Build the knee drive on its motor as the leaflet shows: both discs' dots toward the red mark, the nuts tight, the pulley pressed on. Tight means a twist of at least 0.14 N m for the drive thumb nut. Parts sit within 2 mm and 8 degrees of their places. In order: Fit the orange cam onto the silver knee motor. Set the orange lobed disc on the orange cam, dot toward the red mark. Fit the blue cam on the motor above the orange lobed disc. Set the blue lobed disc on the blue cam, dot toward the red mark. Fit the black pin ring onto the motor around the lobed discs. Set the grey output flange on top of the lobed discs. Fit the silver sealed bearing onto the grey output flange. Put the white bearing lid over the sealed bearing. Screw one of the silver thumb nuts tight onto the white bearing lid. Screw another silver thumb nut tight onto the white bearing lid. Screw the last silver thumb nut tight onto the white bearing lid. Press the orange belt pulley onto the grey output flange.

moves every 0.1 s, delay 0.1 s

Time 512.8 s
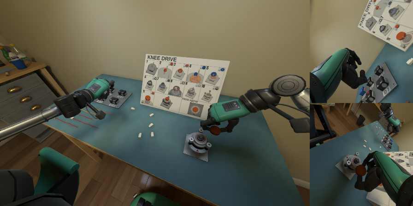C542 R549587302499600501401499510018t517524607i517568608m506545562r490543556l478542551e610564233 L435578362493571570449558436009t518470607i518436608m506456574r490460566l479461559e374547247 E522536

R480507498500488501500
R489505500500494500500
R496502500500498500500
hold
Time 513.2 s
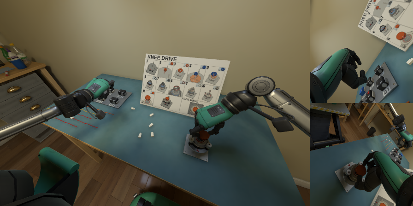C542 R539589300499600500401499489018t517524607i517568608m506545562r490543556l478542551e605566239 L435578362493571570449558436009t518470607i518436608m506456574r490460566l479461559e374547246 E522536

hold
R500500500499500500500
R500501501498500499500
R499503502497500498500
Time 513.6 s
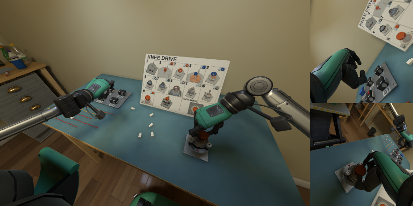C542 R539590301498600499401498489018t517524607i517568608m506545562r490543556l478542551e605566239 L435578362493571570449558436009t518470607i518436608m506456574r490460566l479461559e374547247 E522536

R498503502
R498503501499500499500
R499503500
R500503500
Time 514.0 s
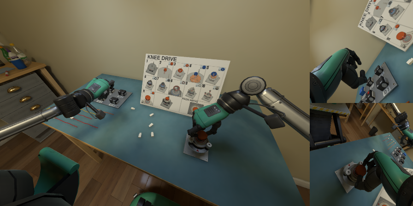C542 R539591301501600497401500489018t517524607i517568608m506545562r490543556l478542551e604566241 L435578362493571570449558436009t518470607i518436608m506456574r490460566l479461559e374547247 E522536

R500503500
R500504500
R500504500
R500499500
